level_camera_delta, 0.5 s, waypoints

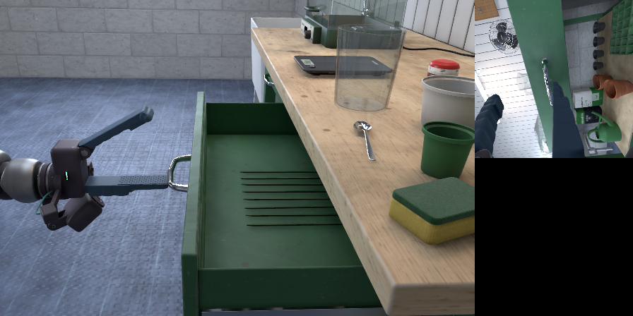R -129 373 701, 100 0 7, 0 100 -1, 116. Camera 412, 1 42 91, 100 -2 0

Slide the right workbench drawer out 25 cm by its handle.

R448501498500500500501
